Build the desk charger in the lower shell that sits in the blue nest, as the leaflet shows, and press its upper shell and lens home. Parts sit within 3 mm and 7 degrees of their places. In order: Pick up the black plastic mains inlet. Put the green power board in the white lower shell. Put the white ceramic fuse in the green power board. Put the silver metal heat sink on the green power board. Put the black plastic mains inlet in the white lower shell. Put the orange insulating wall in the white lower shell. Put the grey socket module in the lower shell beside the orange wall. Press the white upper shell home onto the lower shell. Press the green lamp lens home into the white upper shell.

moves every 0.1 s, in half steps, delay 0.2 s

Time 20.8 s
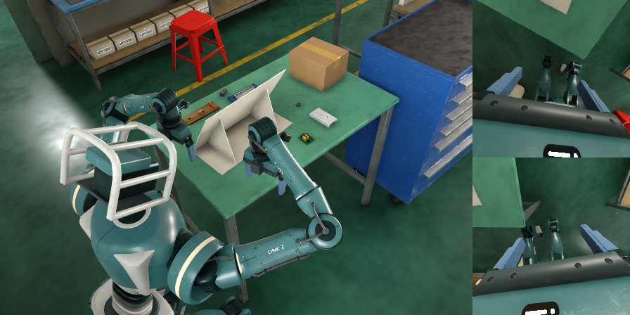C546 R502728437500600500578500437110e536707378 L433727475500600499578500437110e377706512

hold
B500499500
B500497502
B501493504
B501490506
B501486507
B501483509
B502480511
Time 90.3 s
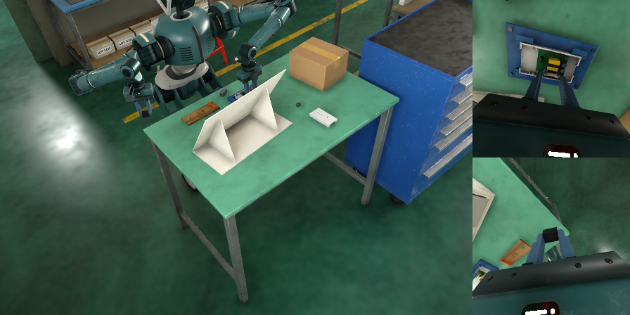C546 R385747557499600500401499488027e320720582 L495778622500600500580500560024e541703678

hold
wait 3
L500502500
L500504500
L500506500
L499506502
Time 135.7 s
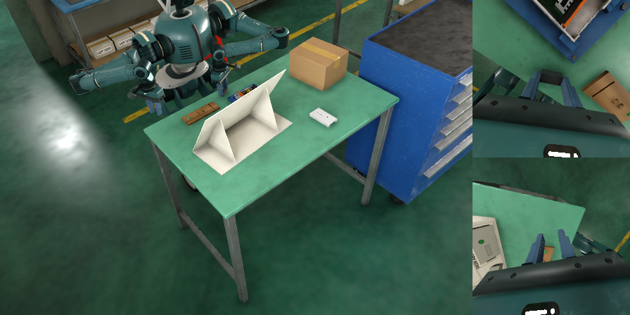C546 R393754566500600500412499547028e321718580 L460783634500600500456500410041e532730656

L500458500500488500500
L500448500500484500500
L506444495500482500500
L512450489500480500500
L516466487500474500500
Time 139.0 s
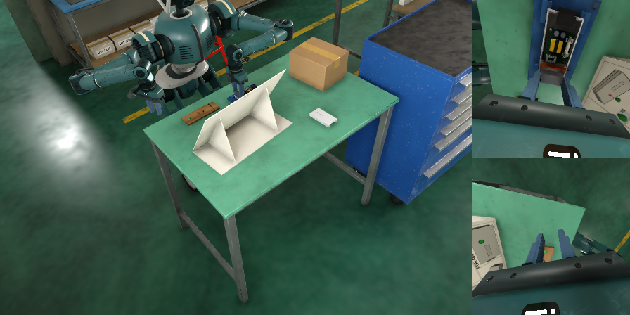C546 R393754566500600500412499547028e321718580 L479776617500600500559500420041e538726665

hold
L500504500
hold
L501504498
L501504498
L500504500
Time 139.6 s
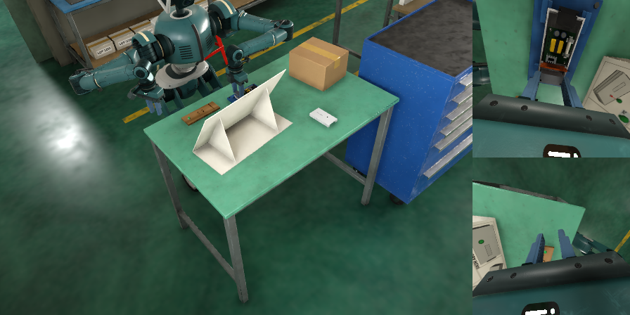C546 R393754566500600500412499547028e321718580 L479777617500600500560500420041e538726665

L499504502
L501506503
L502504501
L500504500
hold
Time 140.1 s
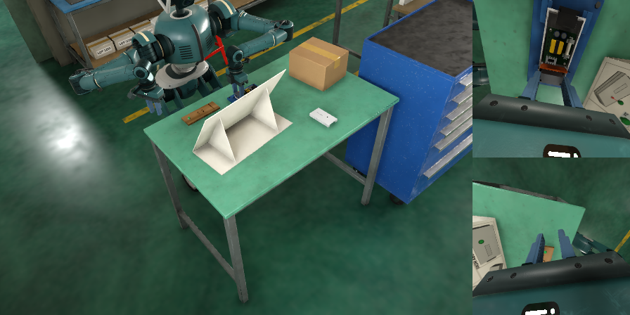C546 R393755566500600500412499547028e321718580 L479778618500600500560500420041e538727665

L498504499
L500504500
L500504500
hold
L500502500
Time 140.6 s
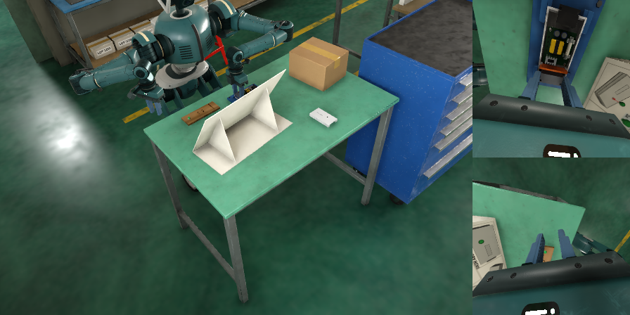C546 R393754566500600500412499547028e321718580 L479779618500600500560500420041e538727665

L500504500
L500504500
L500504500
L500504500
hold
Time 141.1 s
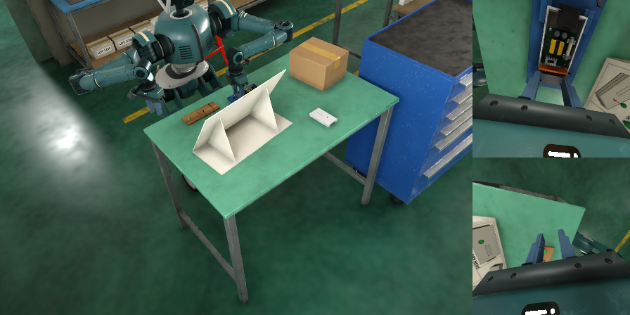C546 R393754566500600500412499547028e321718580 L479780618500600500560500420041e538728665

hold
hold
hold
L500502500500498500514
L500502500500498500509
L500500500
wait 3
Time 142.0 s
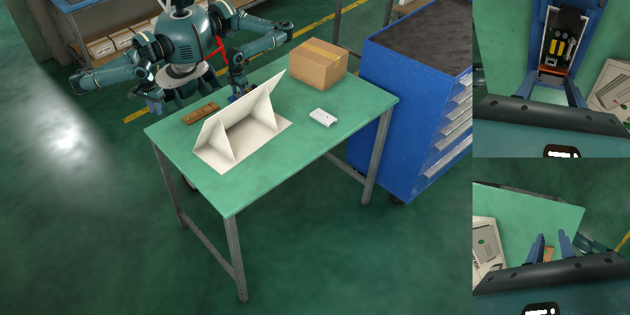C546 R393755566500600500412499547028e321718580 L479780618500600500560500420055e538728665

hold
hold
L502486501
L502468501
L507444505
L513430506
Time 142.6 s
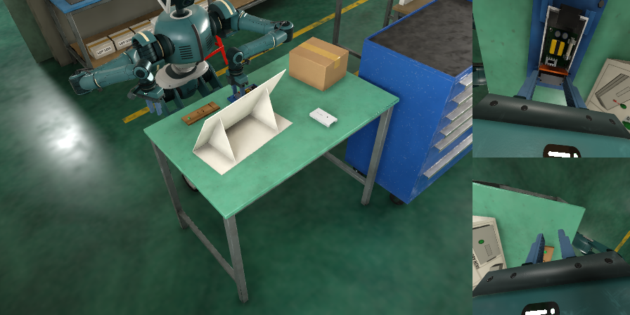C546 R393754566500600500412499547028e321718580 L479779618500600500560500420050e538727665

L525438510500492500500
L533460513498482499500e516472533
L536478515497472501500
L538488516497466501513
L544494518496464502500
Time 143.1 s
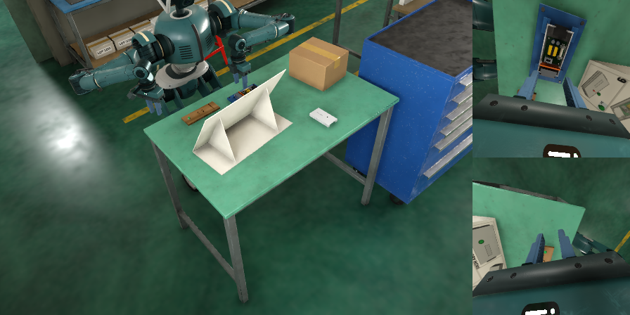C546 R393754566500600500412499547028e321718580 L484765620500600499565499424050e540720670

L552496519496464502522
L557496519496464502500
L555496518497464501500
L554496520497464501500
L553496522497466501500
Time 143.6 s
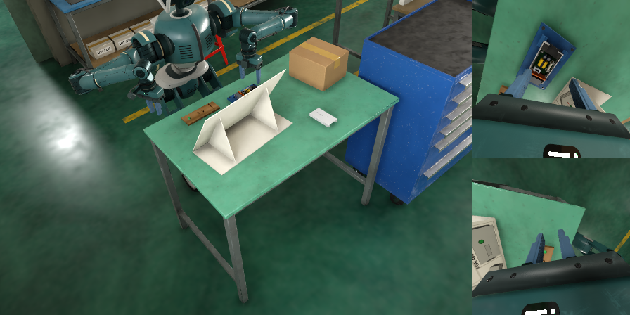C546 R393754566500600500412499547028e321718580 L496763624499600495585498448076e545719684

L555496523496466502500
L556496521496464502500
L557498519497464501500
L554498517497464501500
L548498511497464501500
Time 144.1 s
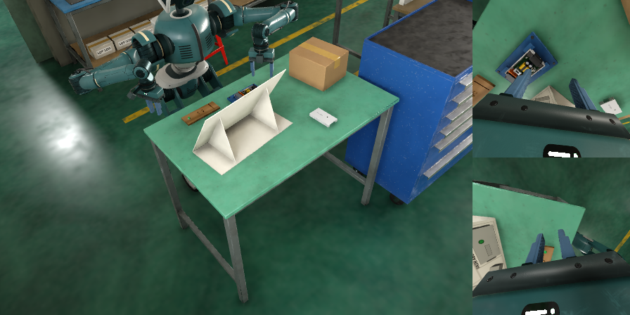C546 R393754566500600500412500547028e321718580 L511761630499600492597499478076e547720699

L547496503496464502500
L552498492494466501500
L558500479492466497500
L559502460491466496500
L557502445491466496500
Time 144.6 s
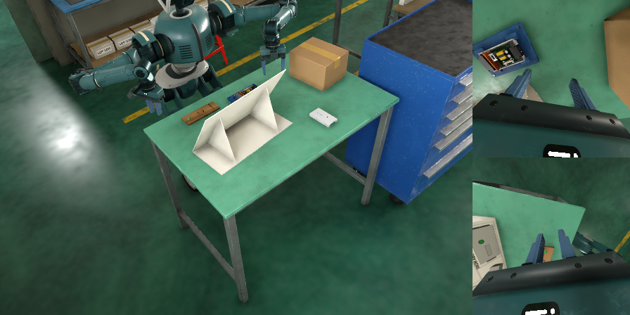C546 R393754566500600500412500547028e321718580 L526761631502599488599500513076e547720708

L553502437491466496500e500496464
L552504434489466495500
L552506431487468494500
L553510430488468497500
L554512428491476496500
